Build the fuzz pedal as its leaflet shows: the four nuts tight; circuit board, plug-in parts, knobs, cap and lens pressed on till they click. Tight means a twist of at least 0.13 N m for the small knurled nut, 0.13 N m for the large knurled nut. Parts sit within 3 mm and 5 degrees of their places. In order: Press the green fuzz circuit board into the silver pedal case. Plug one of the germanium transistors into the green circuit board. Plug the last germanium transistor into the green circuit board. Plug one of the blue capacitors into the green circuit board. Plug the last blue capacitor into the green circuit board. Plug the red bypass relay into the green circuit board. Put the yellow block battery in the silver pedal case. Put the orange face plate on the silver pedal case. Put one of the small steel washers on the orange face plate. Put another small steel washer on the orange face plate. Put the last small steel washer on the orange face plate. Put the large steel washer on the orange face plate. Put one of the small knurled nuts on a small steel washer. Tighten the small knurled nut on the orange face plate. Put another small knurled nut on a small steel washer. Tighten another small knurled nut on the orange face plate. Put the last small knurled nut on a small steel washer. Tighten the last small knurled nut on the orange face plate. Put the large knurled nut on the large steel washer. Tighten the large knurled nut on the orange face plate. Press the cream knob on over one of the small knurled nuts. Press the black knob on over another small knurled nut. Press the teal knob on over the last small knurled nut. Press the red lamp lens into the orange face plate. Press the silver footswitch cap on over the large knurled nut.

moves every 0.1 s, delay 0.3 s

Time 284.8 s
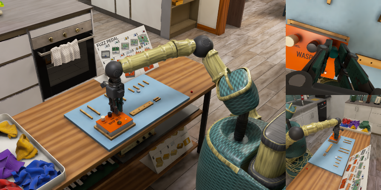C534 R466743577500600500570500571018e577677624

R500503500
R499502500500500500514
R499502500500500500510
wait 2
R501496499
R500486500
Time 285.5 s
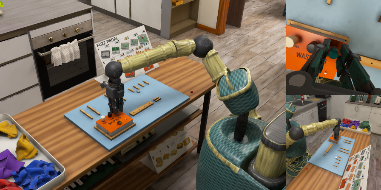C534 R466744577500600500570500571028e577677624

R503476502
R516477511e519493507
R532485522e533495519
R546496533e546497528
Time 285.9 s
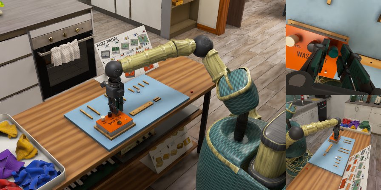C534 R466740577500600500570500571028e578674622

R553504537e554501532
R555509539e557505533
R555510540e557508531
R556509539e558509528
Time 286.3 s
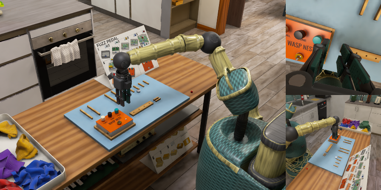C534 R481735588500600500570500571028e597673633

R556509539e559512525
R555510538e559515522
R556511539e560518520
R556510539e561520518
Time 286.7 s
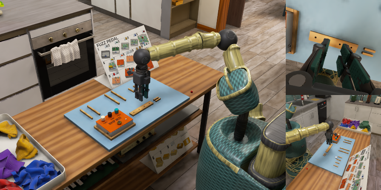C534 R502739603499600500570501571028e616676643

R557510539e562522515
R557511540e562525512
R556511540e561529510
R554509538e558530507
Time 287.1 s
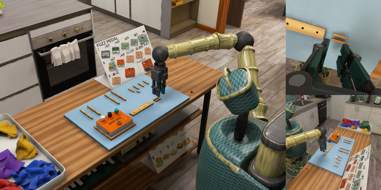C534 R529744622499600500570501571028e649686654

R552509536e554530503
R547508533e548528501
R541507529e540525499
R532506523e532520498
